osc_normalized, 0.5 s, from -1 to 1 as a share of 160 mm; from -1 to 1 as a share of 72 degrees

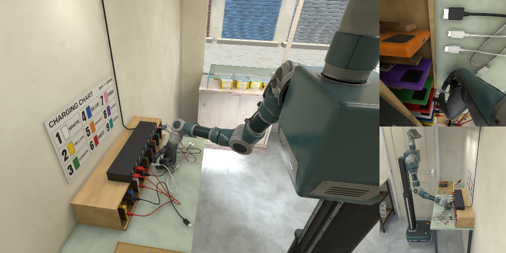R 514 -312 49, 55 82 -14, -19 -3 -98, 2, tips 18 34 107, 18 58 108, 7 45 65, -10 43 57, -22 42 52. Base. Camera 285 386 731, 8 -84 -54, -99 -12 3

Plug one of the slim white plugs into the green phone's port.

[0.067, -0.003, -0.008, -0.002, -0.005, -0.017, 1.00, -0.001, 0.008, -0.004, 0.000, 0.000, 0.000, 0.000, 0.000, -0.007, 0.000, 0.000, -0.006, 0.004, 0.000, -0.007, 0.000, 0.000, 0.000]
